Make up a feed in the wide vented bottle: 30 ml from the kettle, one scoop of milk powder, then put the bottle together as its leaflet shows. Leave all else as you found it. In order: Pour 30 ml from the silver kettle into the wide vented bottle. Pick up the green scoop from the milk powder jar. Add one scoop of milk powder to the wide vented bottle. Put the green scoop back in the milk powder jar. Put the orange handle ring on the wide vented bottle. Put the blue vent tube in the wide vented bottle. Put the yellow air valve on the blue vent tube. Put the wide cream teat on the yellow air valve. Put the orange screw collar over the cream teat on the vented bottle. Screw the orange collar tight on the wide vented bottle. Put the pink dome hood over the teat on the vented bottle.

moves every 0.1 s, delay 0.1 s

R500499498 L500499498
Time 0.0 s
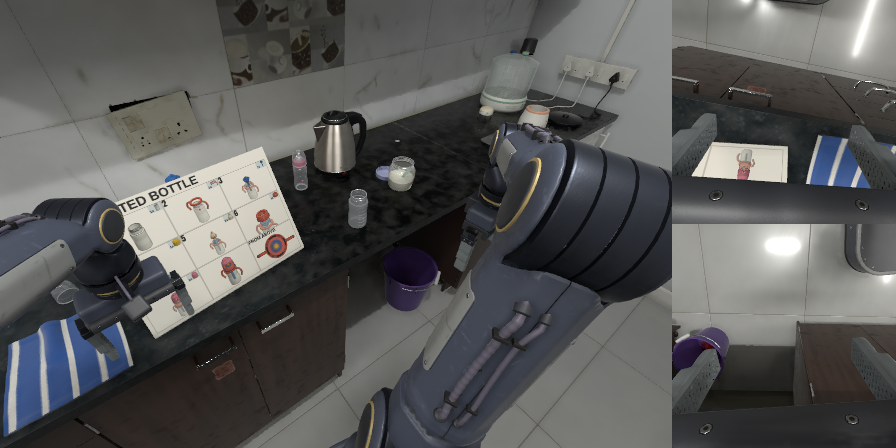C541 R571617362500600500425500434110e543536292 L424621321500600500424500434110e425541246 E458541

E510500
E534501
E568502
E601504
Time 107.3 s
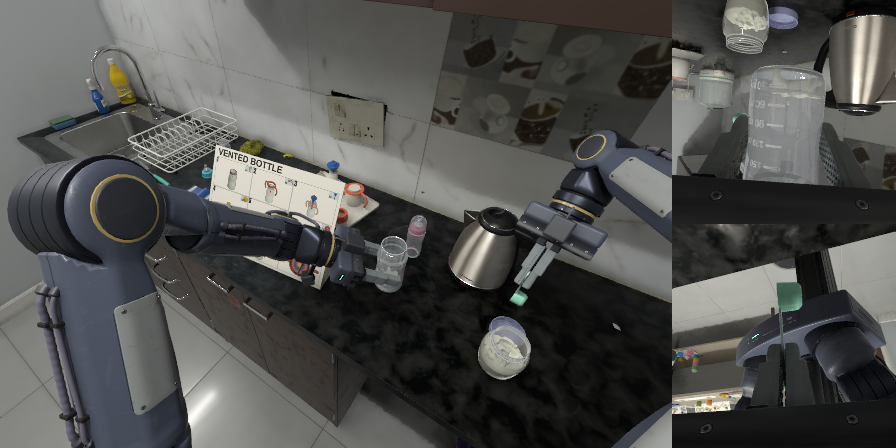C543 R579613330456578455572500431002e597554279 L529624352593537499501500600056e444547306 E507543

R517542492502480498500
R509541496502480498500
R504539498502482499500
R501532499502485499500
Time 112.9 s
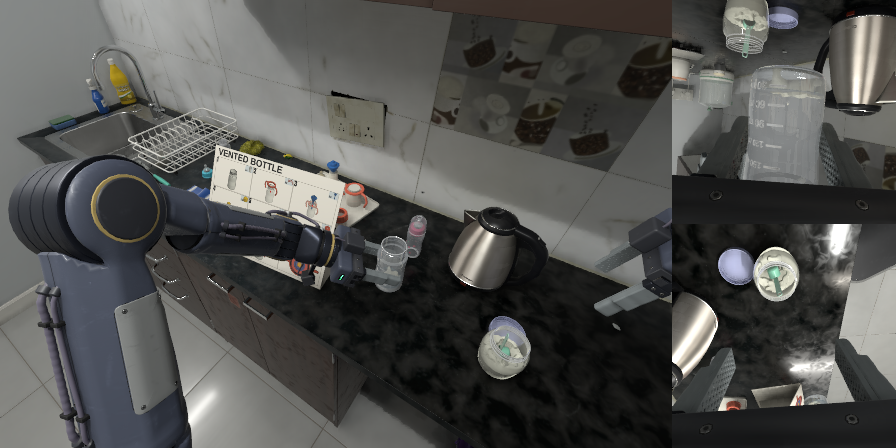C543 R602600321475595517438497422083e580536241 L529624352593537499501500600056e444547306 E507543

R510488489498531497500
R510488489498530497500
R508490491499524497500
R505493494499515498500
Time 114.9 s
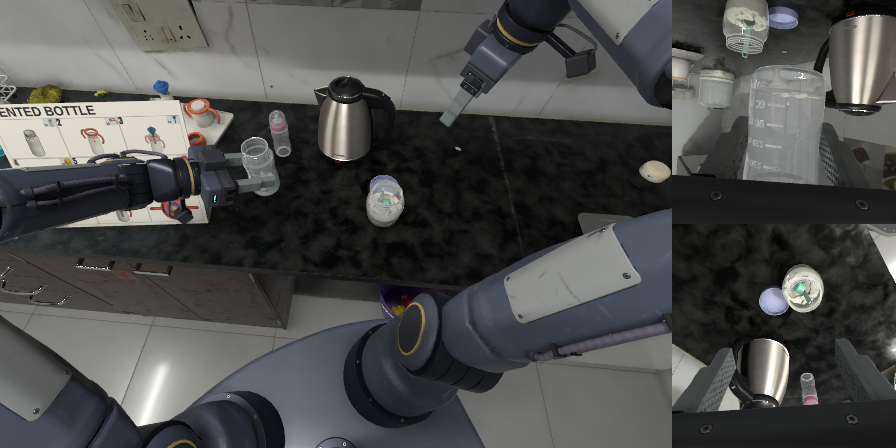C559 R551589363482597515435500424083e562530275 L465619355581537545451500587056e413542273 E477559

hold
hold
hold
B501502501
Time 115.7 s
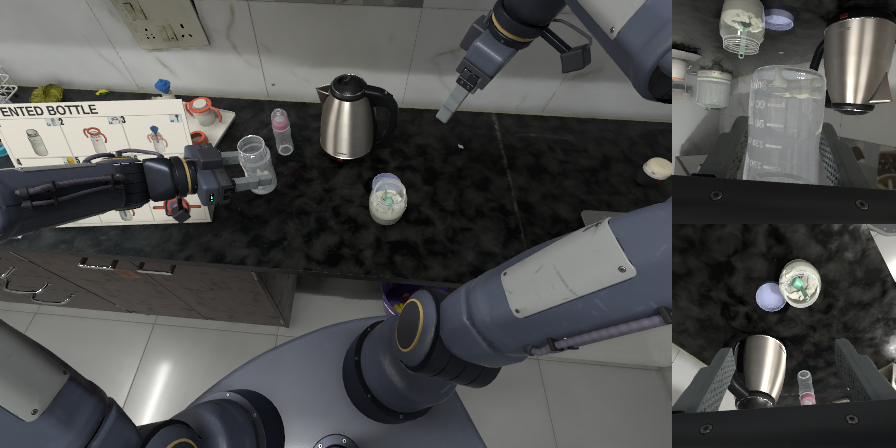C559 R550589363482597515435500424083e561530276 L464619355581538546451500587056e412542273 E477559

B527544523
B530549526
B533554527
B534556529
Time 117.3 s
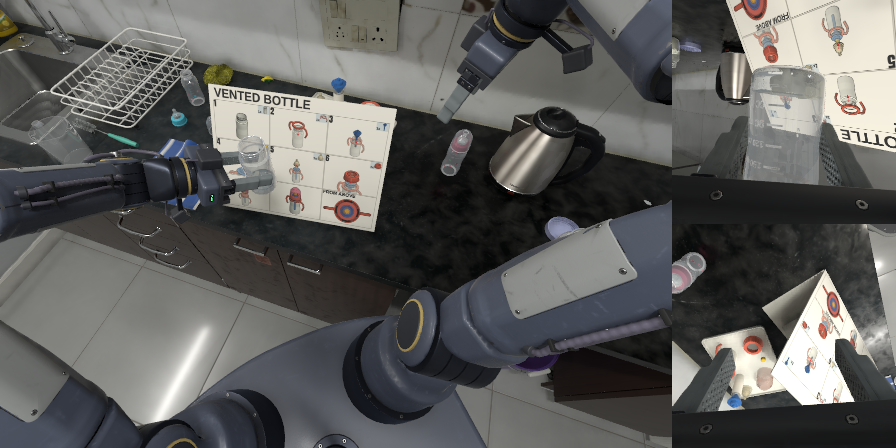C559 R550588363482597516435500424083e560530277 L464619355581538546451500587056e411542274 E477559

B532523518
B539528522
B546533526
B549536528
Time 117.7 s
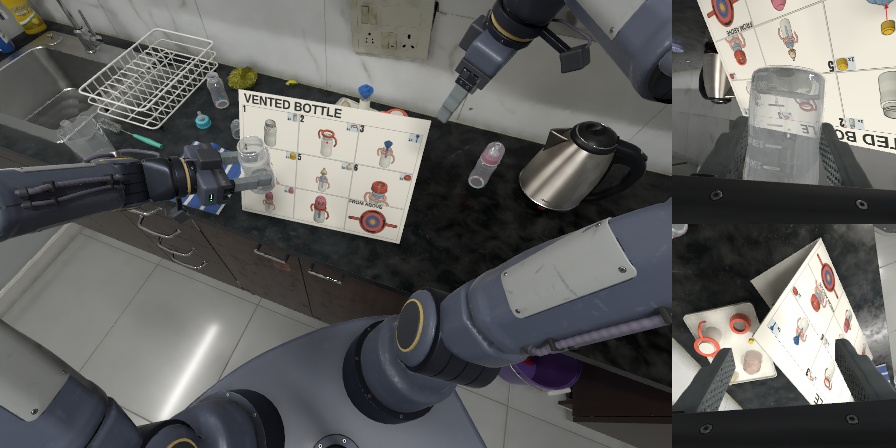C559 R550588363482597515435500424083e558530278 L464619355581538546451500587056e409542274 E477559

B552539530
B555541532
B554539531
B552538529
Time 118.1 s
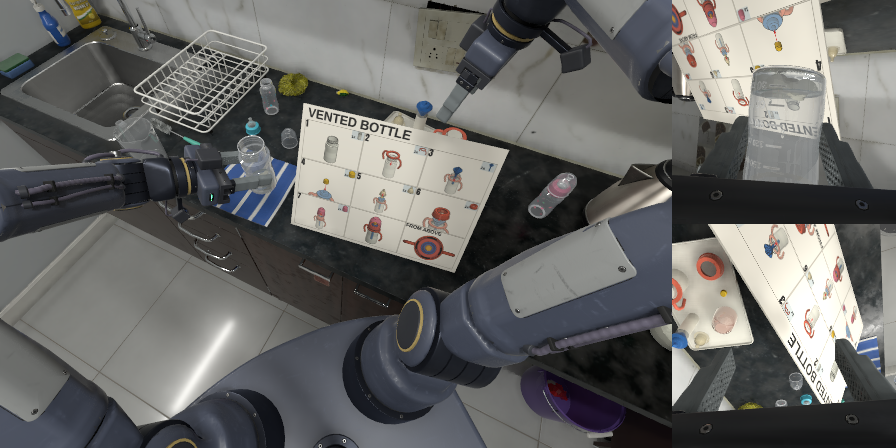C559 R550589363482597515435500424083e559530278 L464619355581537545451500587056e410542274 E477559

B548535527
B543532525
B537527522
B528520516
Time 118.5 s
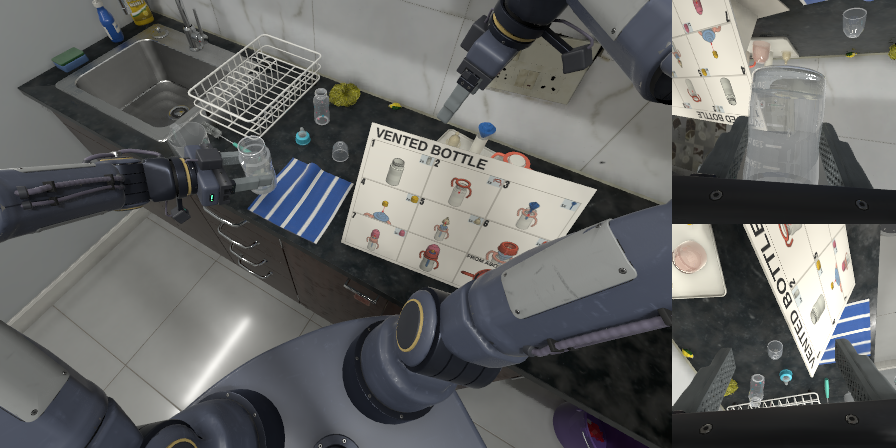C559 R550589363482597515435500424083e560530276 L465619355581537545451500587056e412542273 E477559

B520514511
B510507506
hold
hold
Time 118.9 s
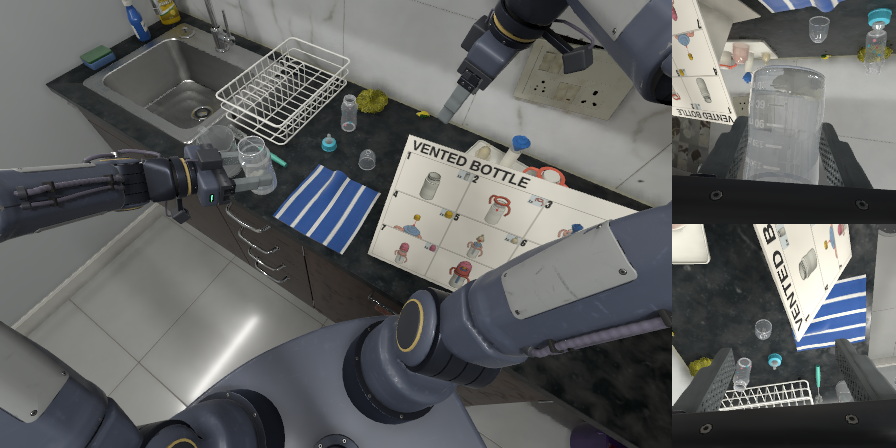C559 R551588362482597515435500424083e563530274 L465619354581537545451500587056e414541272 E477559

hold
hold
hold
hold
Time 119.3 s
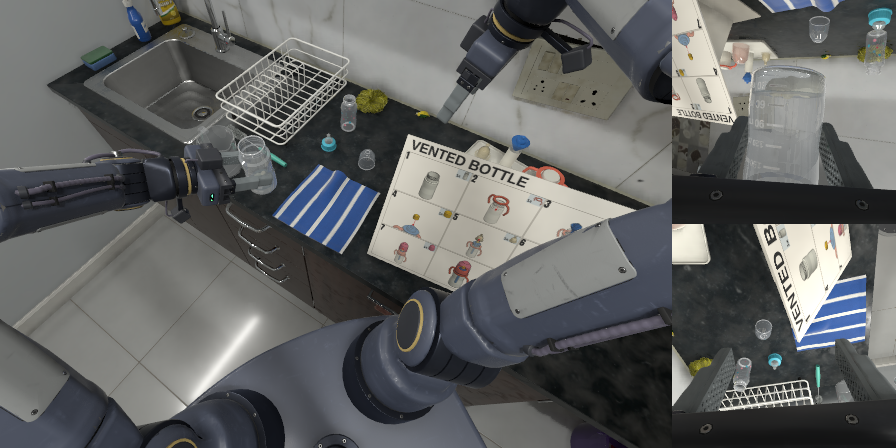C559 R550589363482597515435500424083e562530275 L465619355581537545451500587056e413542273 E477559

hold
hold
hold
hold
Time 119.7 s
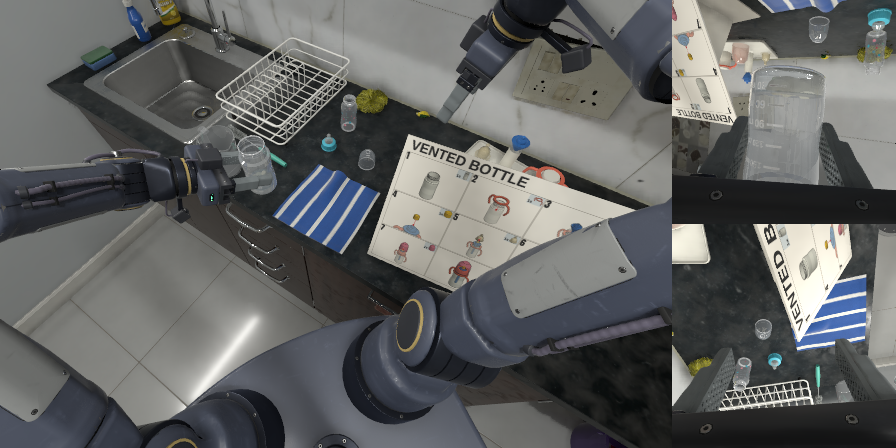C559 R550589363482597515435500424083e562530275 L465619355581537545451500587056e413542273 E477559

hold
hold
hold
hold
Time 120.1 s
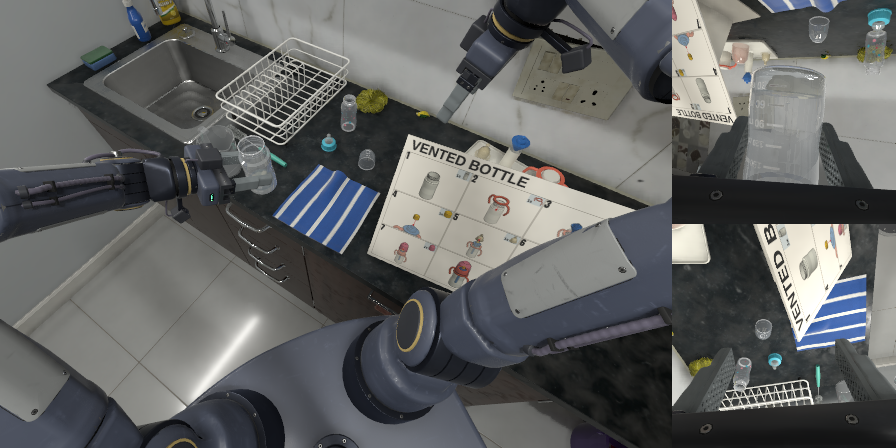C559 R550589363482597515435500424083e562530275 L465619355581537545451500587056e413542273 E477559

hold
R516503503500501500500 L497504508500495500500
R533508507500503500500 L494510519500490500500
R544511510500504500500 L492514529500486500500
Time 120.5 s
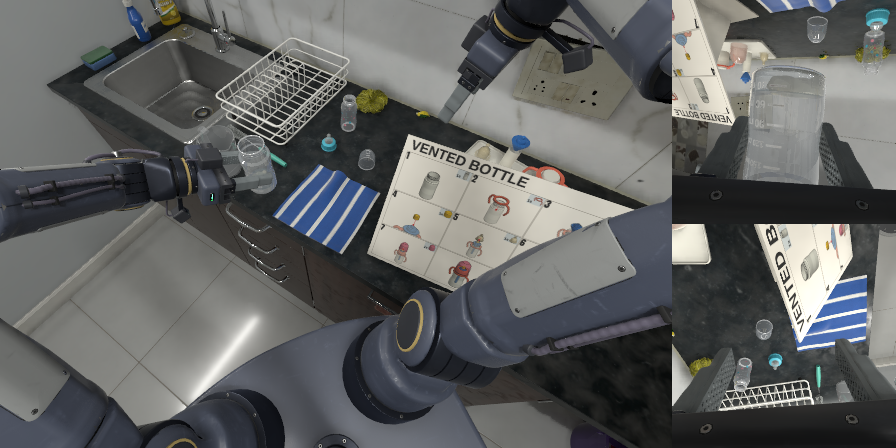C559 R553589364482597515435500424083e562530276 L464620357580538548449500586056e413542274 E477559

R550512511500505500500 L490516534501483500500
R552512511501505500500 L489518534501482500500
R554512511501505500500 L488520534500480500500
R553512511500505500500 L489521532500480500500
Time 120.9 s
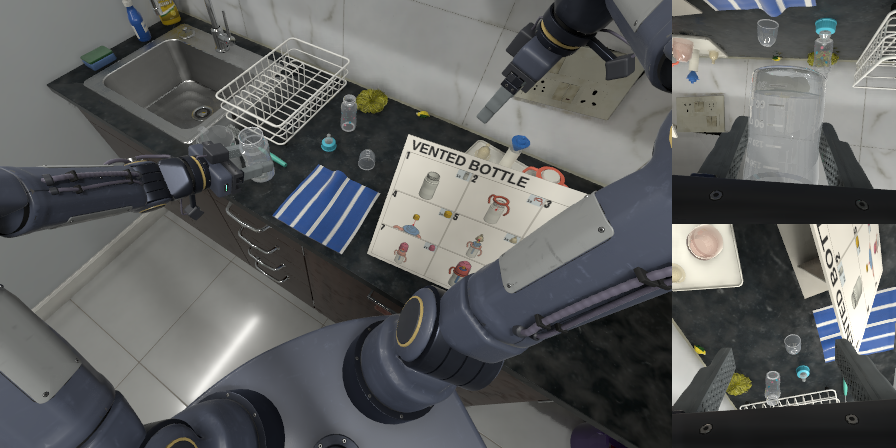C559 R573594368483597517430500429083e563531283 L460627370567537565430500572056e413547281 E477559

R553512512500505500500 L490524528500482500500
R553511511500505499500 L493529522500488501500
R553511510501505499500 L494534517
R552512511501505500500 L495538511500498500500
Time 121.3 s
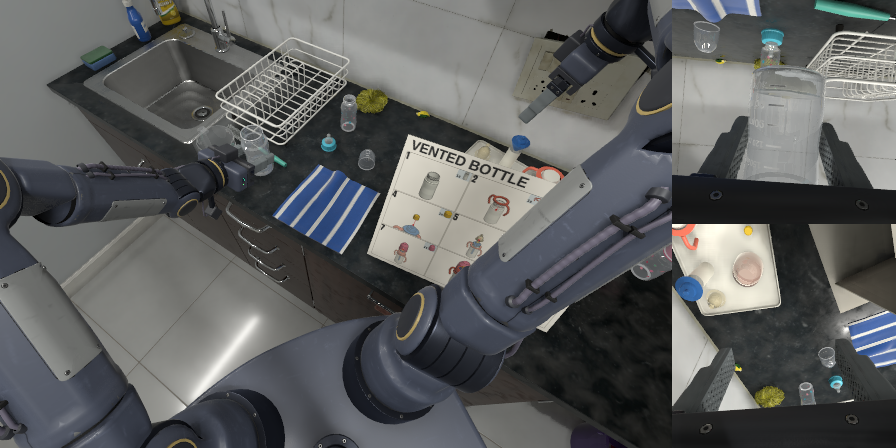C559 R599600374484597518425500434083e569537298 L456640384548538579415500552056e415556293 E477559

R550514511501505500500 L496541506
R548519510500505499500 L497545504e503534526
R542524507500505499500 L498543504e504534524
R534529506 L498533502
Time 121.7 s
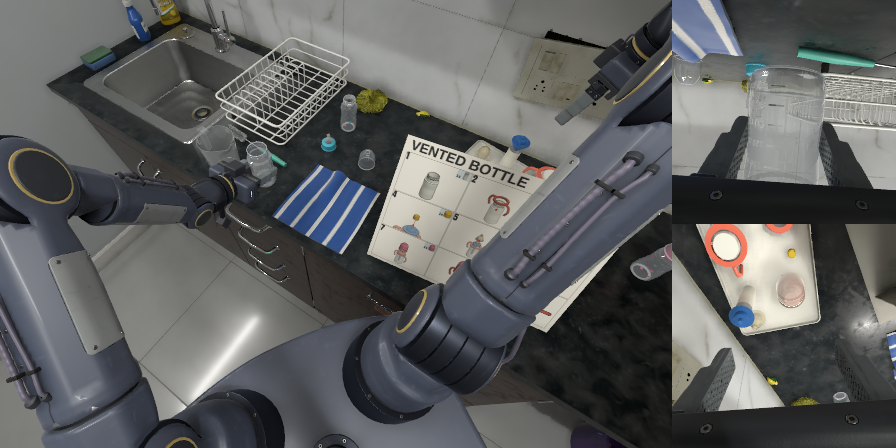C559 R620608379485597519420500440083e578547310 L455658387548538579414500552056e416570304 E477559

R527531504 L499519500
R521534502501501500500 L499509499
R516538501 L499505498
R513541501 L499502498
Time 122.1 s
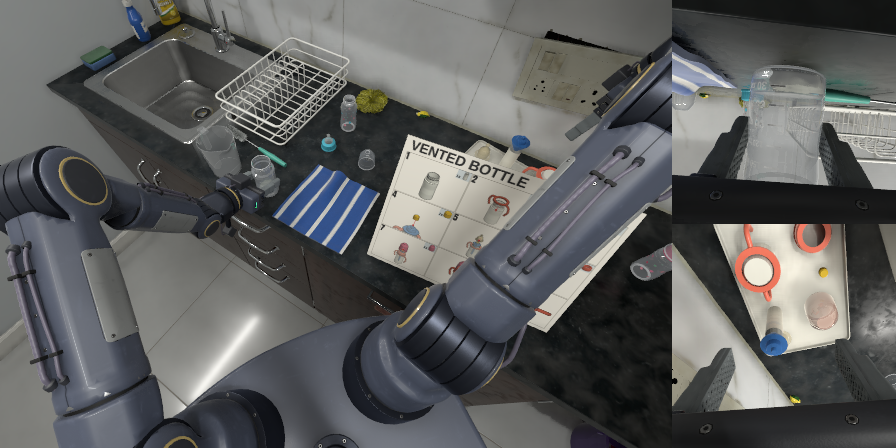C559 R631623381485597520419500442083e585556315 L455666388548538579414500552056e416575306 E477559

R512541500
R512542500
R511542500
R509536500
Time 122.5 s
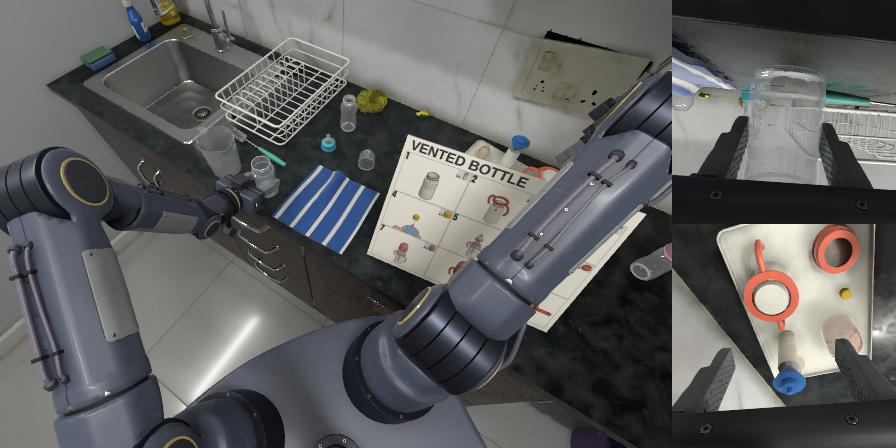C559 R637641382485597520419499442083e590565319 L454666388548537579414500552056e416575306 E477559

R507528500
R504515499
hold
R500498499
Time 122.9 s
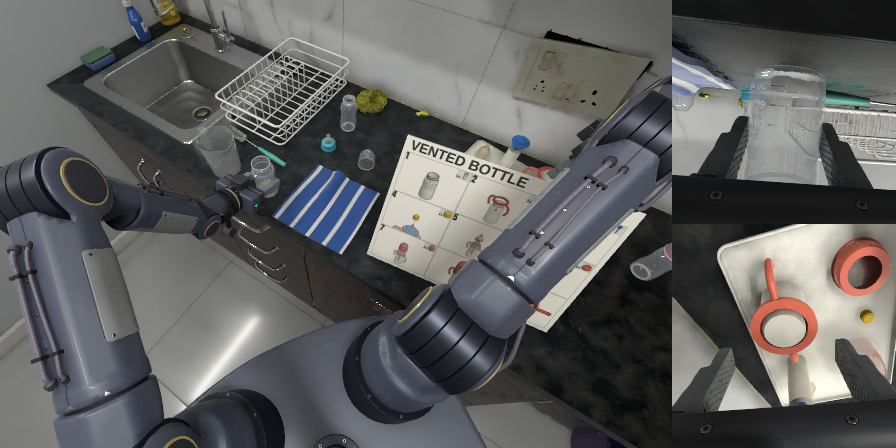C559 R639652382485597520419500442083e592569320 L454666388548538579414500552056e416575306 E477559

hold
hold
hold
hold
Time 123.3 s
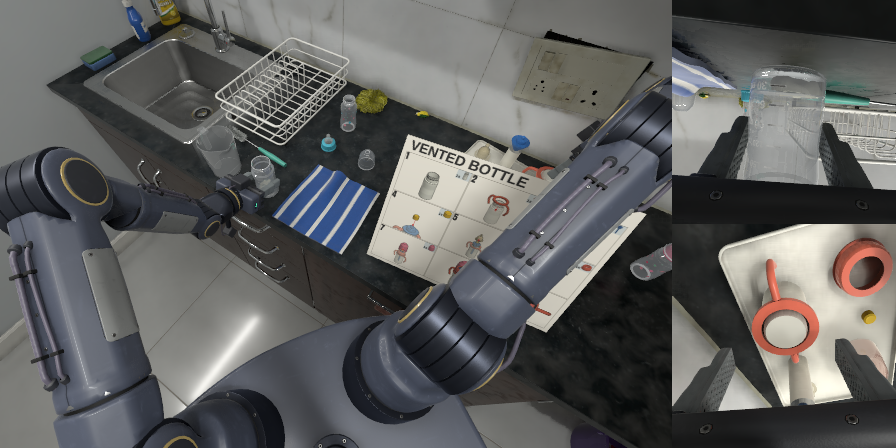C559 R640651382486597520419500442083e592569321 L454666388548537579414500552056e416575306 E477559

hold
hold
R498510499
R497522499
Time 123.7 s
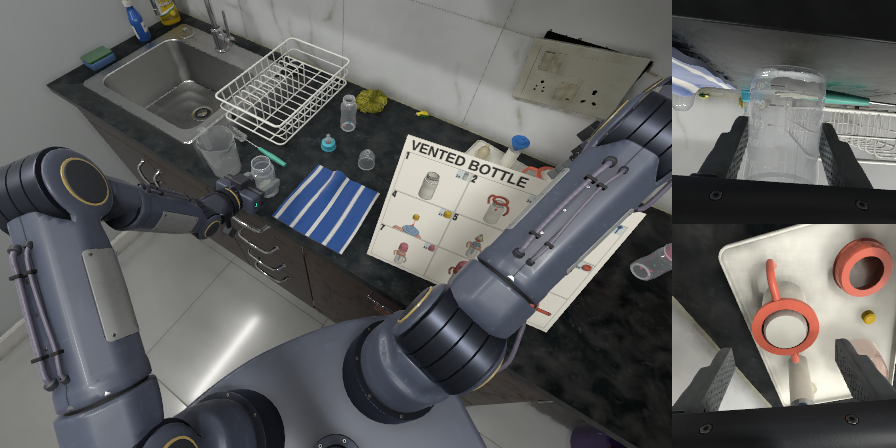C559 R640652382486597520419500442083e593570321 L454666388548537579414500552056e416575306 E477559

R496528500
R497525501
R497517501
R498510500500500500460
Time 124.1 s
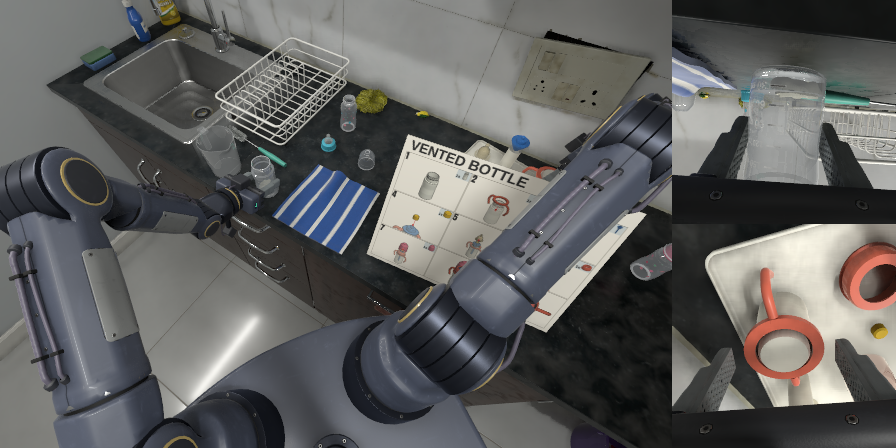C559 R638663383485597520419500442083e594574323 L454666388548538579414500552056e416575306 E477559

R499504500500500499460
R499501499500500499460
R499498499500500500460
R499498499500500500490
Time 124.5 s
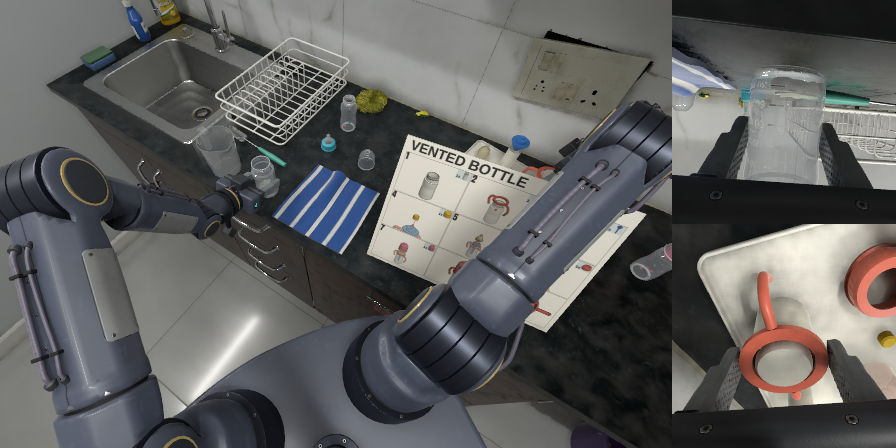C559 R638665383486597520419500442067e594575323 L454666388548537579414500552056e416575306 E477559

R499499499500500500490
R500497498500500500490
R500487498
R500475499
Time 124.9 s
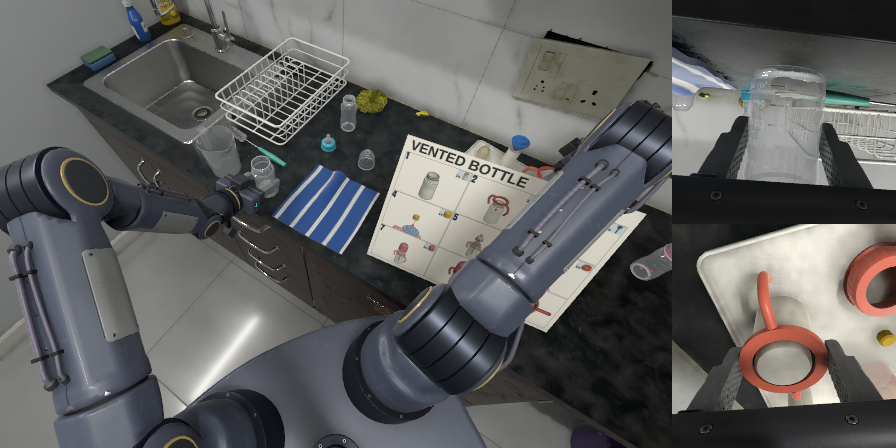C559 R638664383486597519419500442066e594574323 L454666388548538579414500552056e416575306 E477559

R499463499
R497455499
R486448502500499500500
R472448504
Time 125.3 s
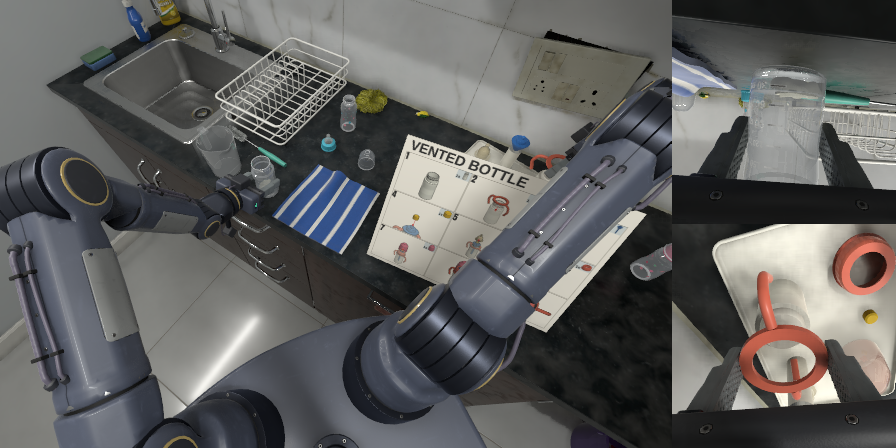C559 R637648383486597520419500442066e589565320 L454666388548537579414500552056e416575306 E477559

R461452506500499500500
R455460508500499500500
R447472512500498501500
R439482514500497501500
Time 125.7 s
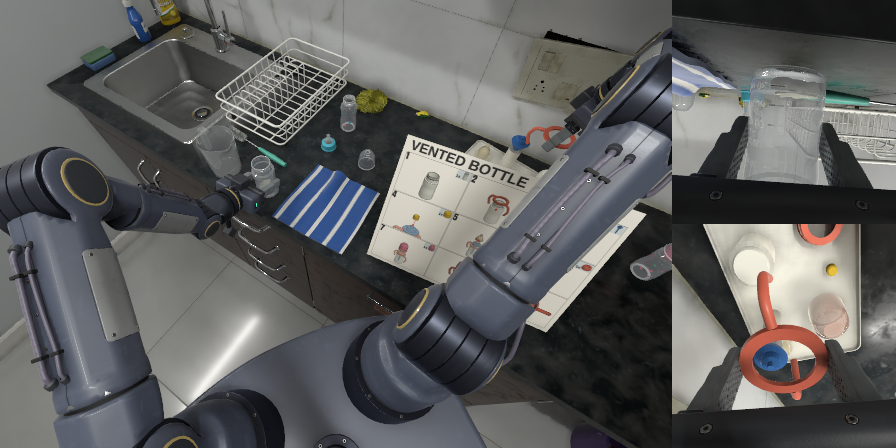C559 R621629387486597520420500441066e579552316 L455666388548537579414500552056e416575306 E477559

R435490514
R434493513500498500500
R432495514500497500500
R431496515
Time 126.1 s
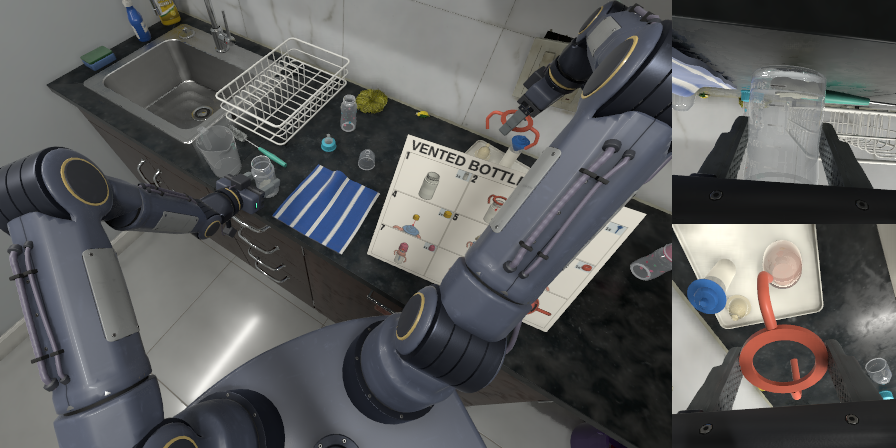C559 R593626394485597519422500438066e570545314 L455666388548537579414500552056e416575306 E477559

R432496515500498500500
R433496514500498500500
R432495513500497500500
R430494512500497501500
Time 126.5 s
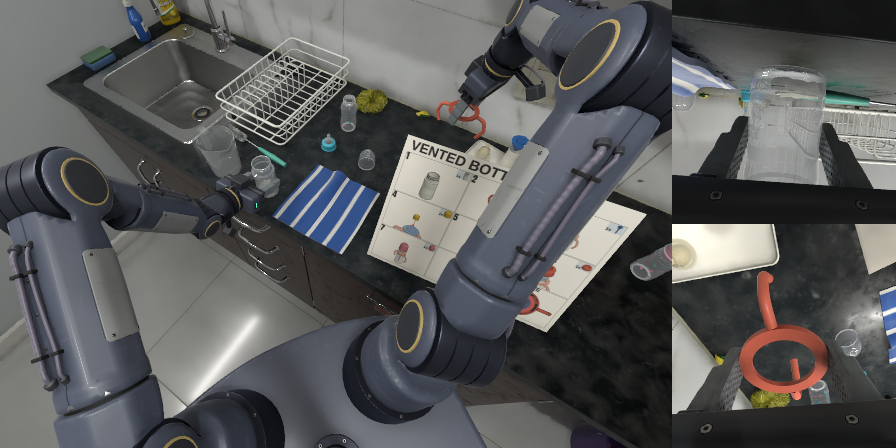C559 R564624401485597518424500435066e562543316 L455666388548537579414500552056e416575306 E477559

R433495509501498501500
R433497506501498500500
R432499501500497500500
R433500497500497500500
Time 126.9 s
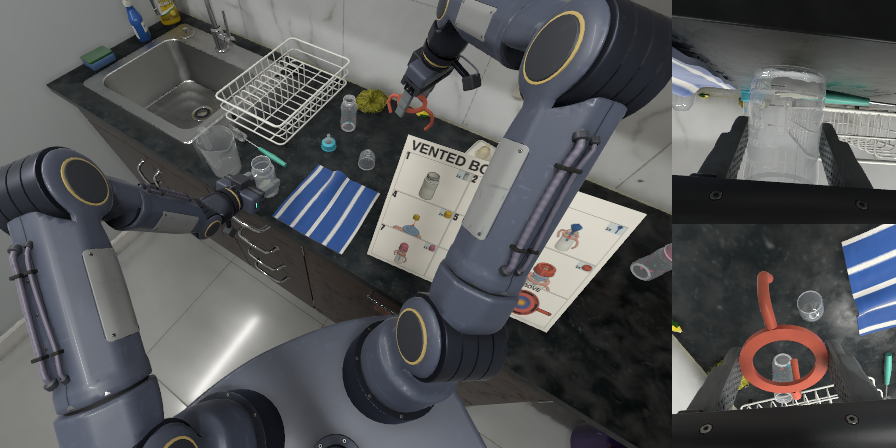C559 R535623405484597518426500433066e554543320 L455666388548537579414500552056e416575306 E477559

R433502492500497500500
R431503488500497500500
R431505484500497501500
R432507482500497501500
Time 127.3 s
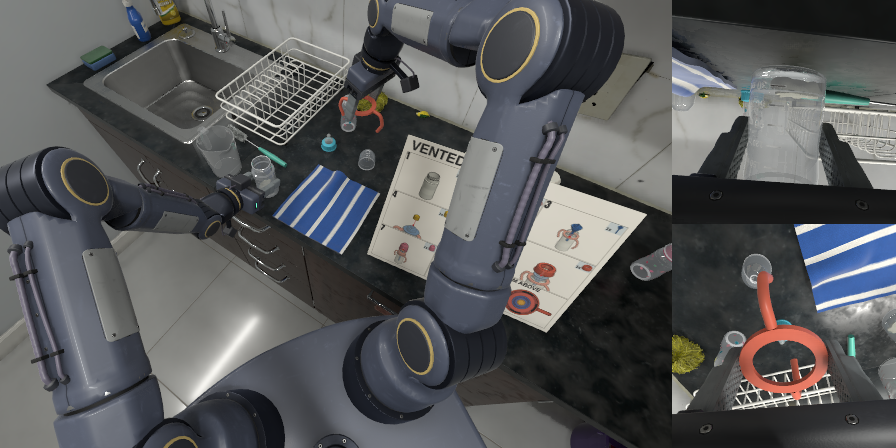C559 R507625402483597517429500430066e544543323 L455666388548537579414500552056e416575306 E477559

R433508480501497500500
R433508479501497500500
R435508479500497500500
R435508478500497501500
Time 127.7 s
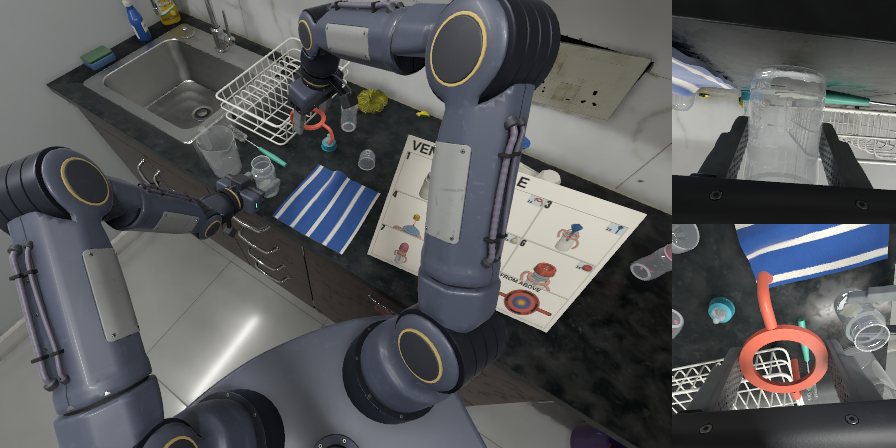C559 R478628394482597517432501427066e530544325 L455666388548537579414500552056e417575306 E477559

R440511480500497501500
R450515483500497500500
R470521489
R488525495
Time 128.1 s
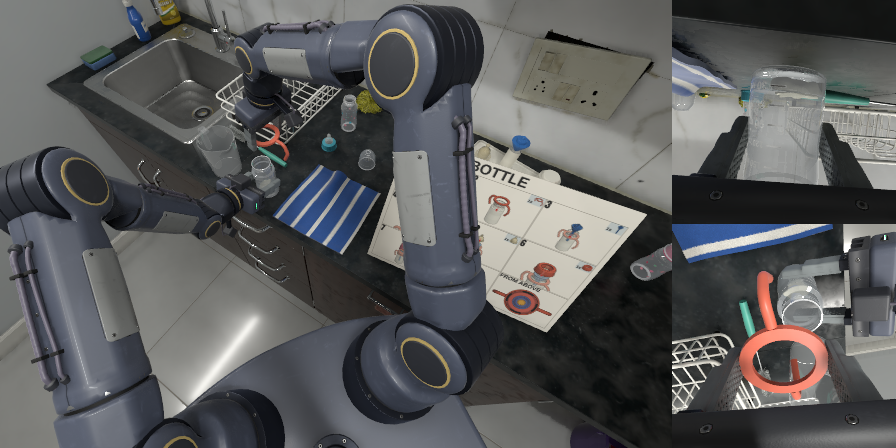C559 R455634386482597516435500424066e517549327 L455666388548537579414500552056e417575306 E477559

R498522498
R501516499
R501507499
R501502499
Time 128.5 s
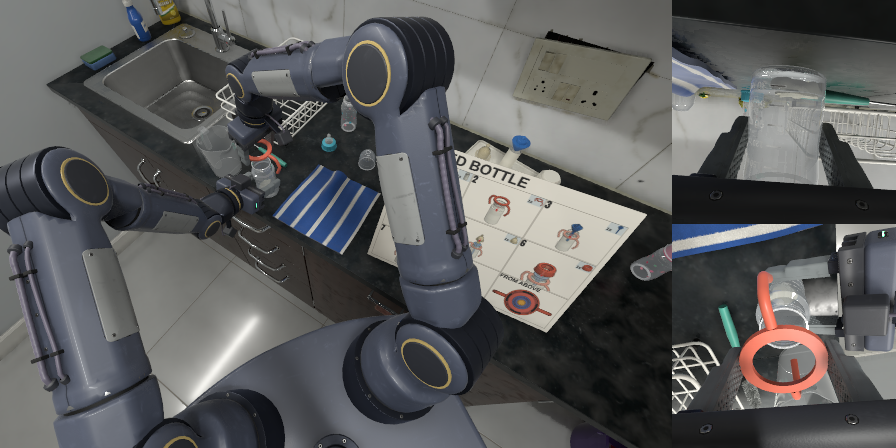C559 R453643386482597516435500424066e516551329 L455666388548537579414500552056e417575306 E477559

hold
hold
R500502499
R500505498
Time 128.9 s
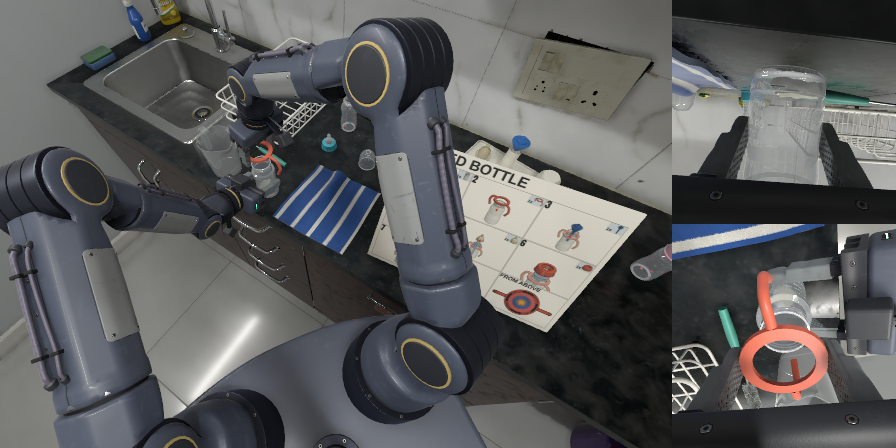C559 R453643386482597516435500424066e515551329 L455666388548537579414500552056e417575306 E477559

R500511498
R500516499
R501519499
R501518499
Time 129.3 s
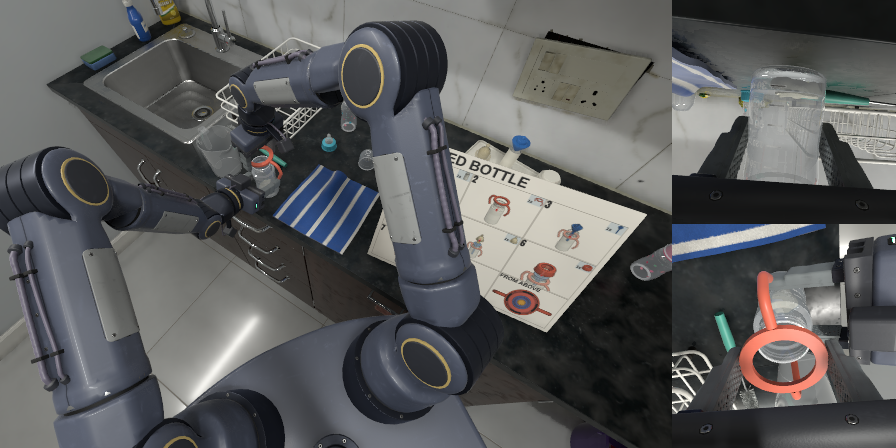C559 R453649386482597516435500424066e514553330 L455666388548537579414500552056e417575306 E477559

R501517499
R501514499
R500511499
R500507499500500500514
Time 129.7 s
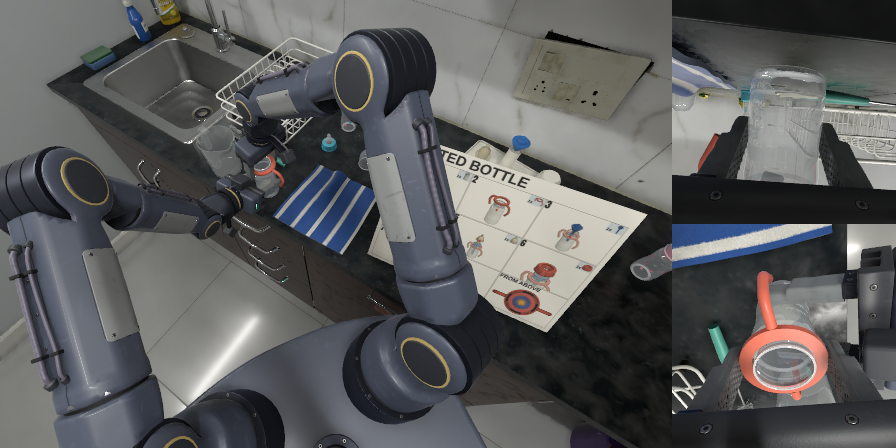C559 R453655386482597516435500424066e513555332 L455666388548537579414500552056e417575306 E477559

R500503499500500500508
hold
hold
hold
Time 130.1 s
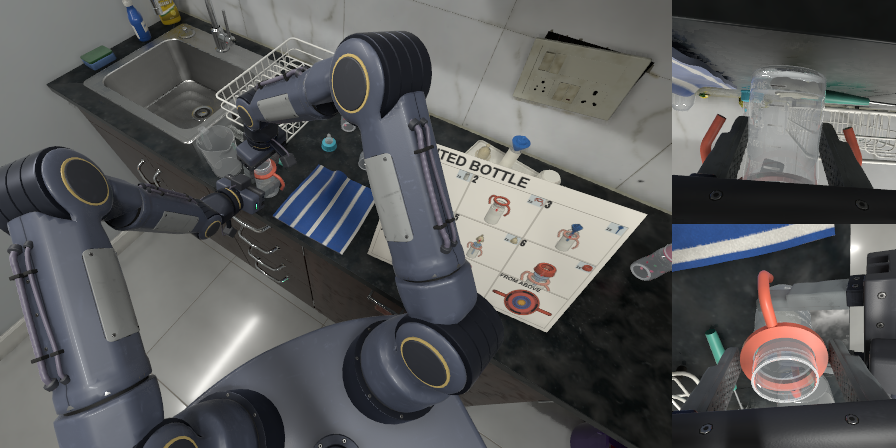C559 R453658386482597516435500424076e512556333 L455666388548537579414500552056e417575306 E477559

hold
hold
hold
hold
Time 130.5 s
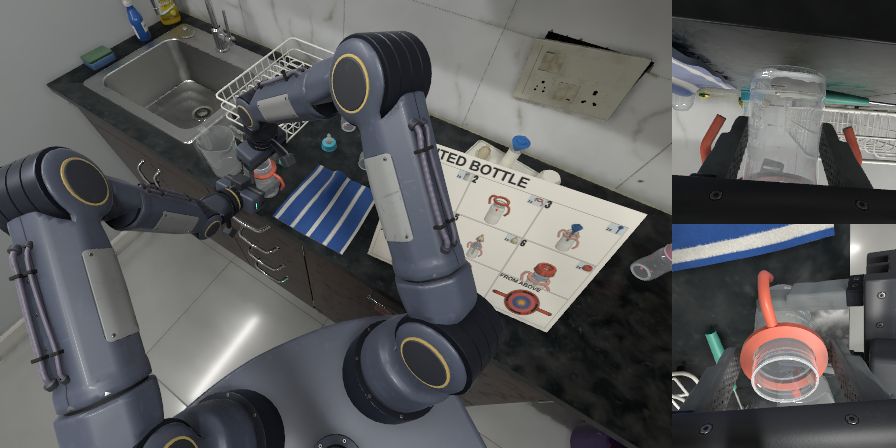C559 R453657386482597516435500424074e512556333 L455666388548537579414500552056e417575306 E477559

R500483499
R500466499
R500454499
R502452500500500500472
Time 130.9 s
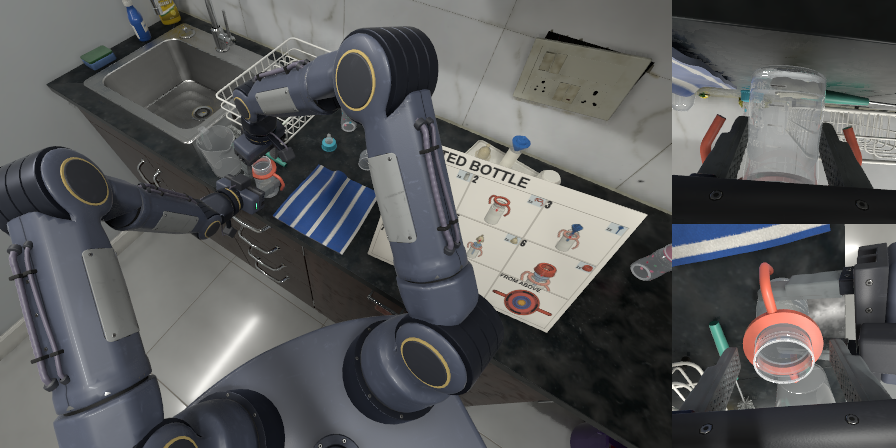C559 R453648386482597516435500424074e515552329 L455666388548537579414500552056e417575306 E477559

R506453501500501500500
R514459503500502500500
R534471509500507500500
R554484515500512500500
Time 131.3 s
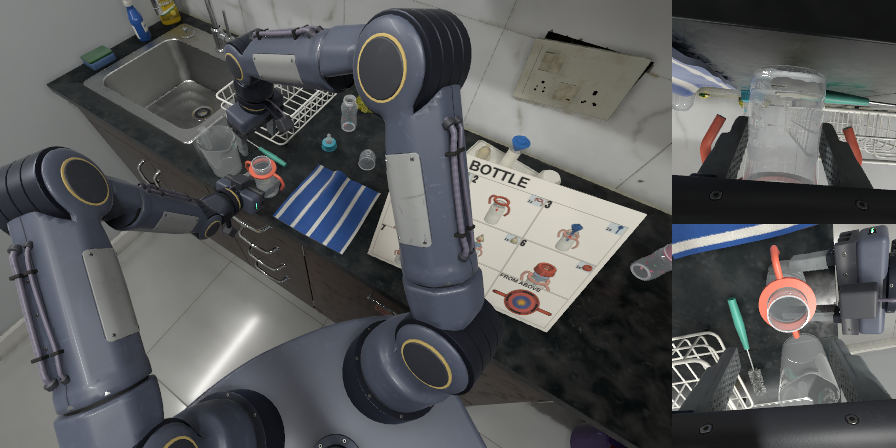C559 R458630387482597516433500425066e522545324 L455666388548537579414500552056e417575306 E477559

R564491518500513500500
R567493520500514500500
R568494520500514500500
R569494520500514500500
